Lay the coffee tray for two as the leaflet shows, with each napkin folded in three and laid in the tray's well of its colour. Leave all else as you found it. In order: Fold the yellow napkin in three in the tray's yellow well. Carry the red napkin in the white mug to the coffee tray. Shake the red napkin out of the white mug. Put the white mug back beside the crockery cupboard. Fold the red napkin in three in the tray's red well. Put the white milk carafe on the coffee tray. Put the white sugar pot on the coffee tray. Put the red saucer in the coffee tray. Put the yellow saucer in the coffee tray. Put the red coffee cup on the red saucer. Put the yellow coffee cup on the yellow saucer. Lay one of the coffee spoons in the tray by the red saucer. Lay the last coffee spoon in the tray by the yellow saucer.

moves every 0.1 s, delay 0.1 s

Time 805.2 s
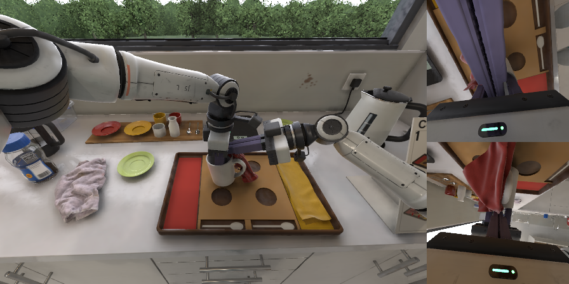C539 R506583338409537516483500401002e614576272 L507607338502600500485501401036e451516292 E497539

hold
hold
hold
R493494500 L506503496
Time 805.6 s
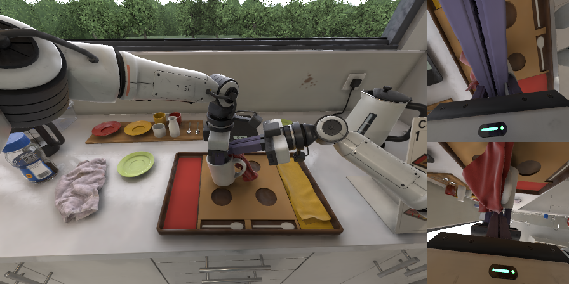C539 R506583338409538516483500402002e614576272 L508607338502600500485501401036e451516292 E497539

R492493501
R491493501 L507504496
R490493500 L508504496
R489492500 L509504495
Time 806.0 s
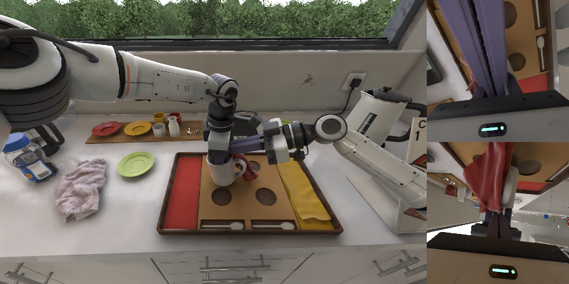C539 R505584339409538516483500402002e614575273 L508607338503600500486501401036e451517292 E497539

R488491500 L509504495
L509504494
L509505494
hold
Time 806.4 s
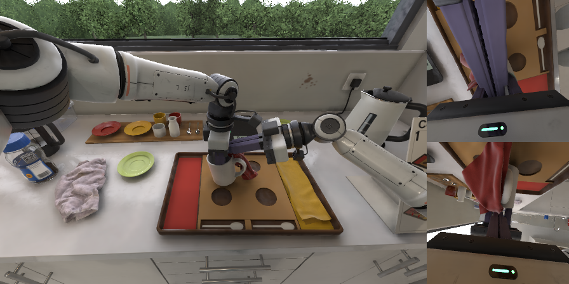C539 R505584339409539516482500402002e614575273 L508607339503600500486501401036e450517292 E497539

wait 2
R488490499 L509505494
R486490499 L510505494
R485489500 L511505494
R485488500 L512506493
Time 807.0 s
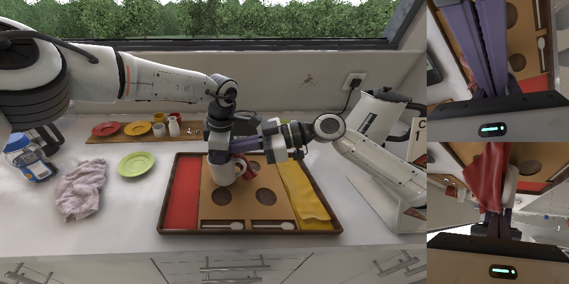C539 R505584339410539516482500402002e613575274 L508607339503600501486501401036e450517292 E497539

R484488499
L513507492
R484488499
hold
